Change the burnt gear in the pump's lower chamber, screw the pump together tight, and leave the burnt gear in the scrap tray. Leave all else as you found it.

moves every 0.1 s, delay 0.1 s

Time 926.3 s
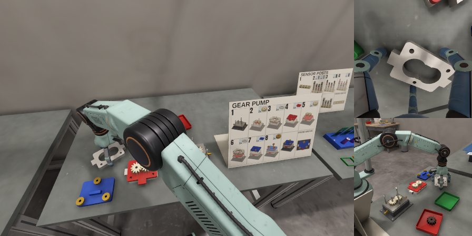C545 R421652348500600500423500436123t500430647i560534647m440535647e488563299

hold
Ri496498500m504498500
Rt500502500i496498500m504498500
Ri496498500m504498500
Rt500496500i496498500m504498500
Rt500496500i496497500m504497500
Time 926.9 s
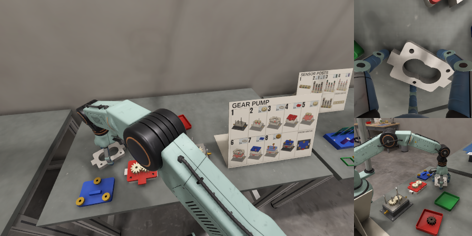C545 R421652348500600500423500436109t500437647i554531647m446531647e488562299

Ri496497500m504497500
Rt500503500i498499500m502499500
Rt500508501i493497501m507497501
Rt500512500i487493500m513493500
Rt500512500i484492500m516492500
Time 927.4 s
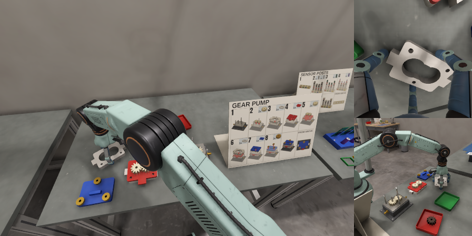C545 R421652348500600500423500436107t500436647i553529646m447530647e488563299

Ri484492500
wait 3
R500493500
R500483500
R500469500
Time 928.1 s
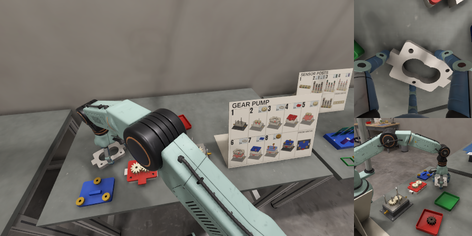C545 R422650348500600500423500436103t500439647i551528647m448529647e488562299

R500457500
R504450500
R510451499499501500500
R522457499499504500500
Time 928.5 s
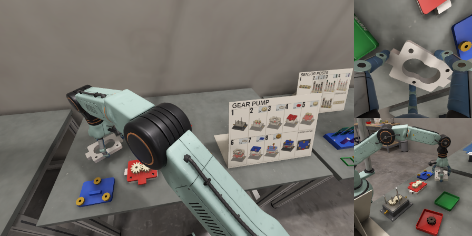C545 R422633348500600500423500436103t500439647i551528647m448529647e491556296

R534466498500506500500
R543478497500506500500
R548489496500507499500
R550496497499508499500i484494500m516493500
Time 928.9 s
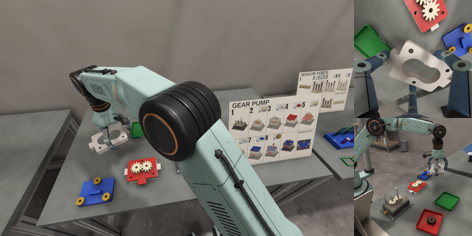C545 R436618347499600500418500442103t500439647i551528647m448529647e503541293

R551498497499508500500
R551499496500507500500
R552499496500508499500
R552499496500508499500
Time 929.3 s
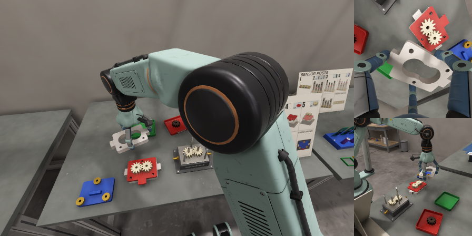C545 R459617346499600500412499452103t500440647i551529647m448529647e518528287

R550499496499508499500
R550499496499508499500
R551499497500507500500
R550499497500507500500
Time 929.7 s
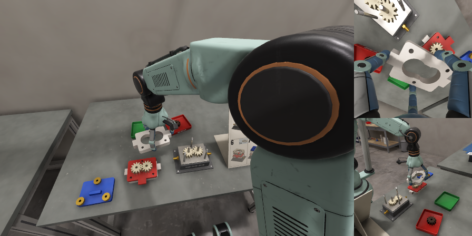C545 R482617344499600500407499464103t500440647i551529647m448529647e531520281

R551499497500508499500
R551500497500508499500
R550500496499508499500m517494500
R547499496499507499500
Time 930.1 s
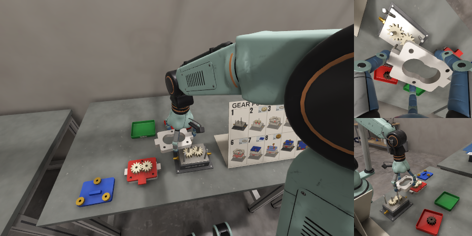C545 R504617343499600500403499475103t500440647i551529647m448529647e540516274

R541500497500506499500
R526503499500504499500
R512506500500502499500
R505505500
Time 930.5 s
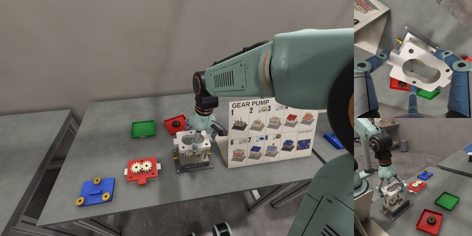C545 R521618342499600500401499484103t500440647i551529647m449529647e544514269

hold
hold
hold
R499502500
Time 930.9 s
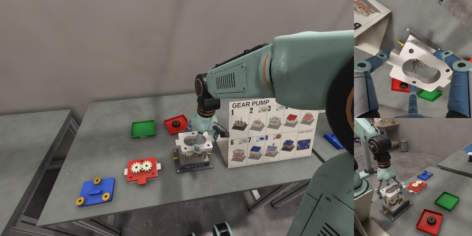C545 R523619342500600500401500484103t500440647i551529647m449529647e544514269

R499505500
R499507500
R500507500
hold
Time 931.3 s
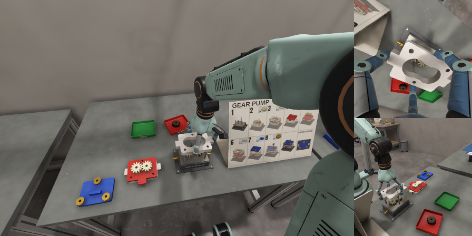C545 R522622342500600500401500484103t500440647i551529647m449529647e544514270

hold
hold
R500504500
R500507499
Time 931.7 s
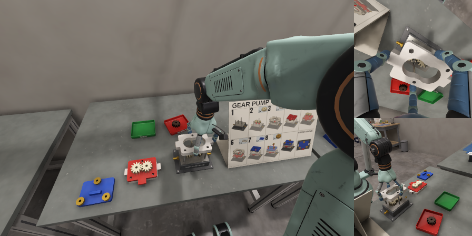C545 R523623342500600500401500484103t500440647i552529647m449529647e543514271

R500508499
R500506500
R500504500
R500501500
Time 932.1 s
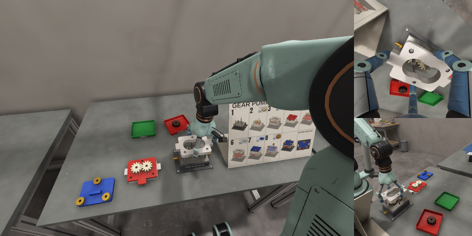C545 R523626342500600500401500484103t500440647i551529647m449529647e543515272

hold
Ri483494499m517494499
R500501500
R500506500
R500511500
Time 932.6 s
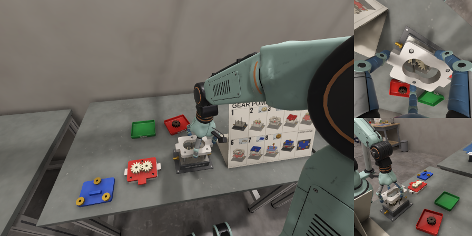C545 R522626342500600500401500484103t500440647i551529647m449530647e543515273

R500516500
R500519500
R500518500
R500514500
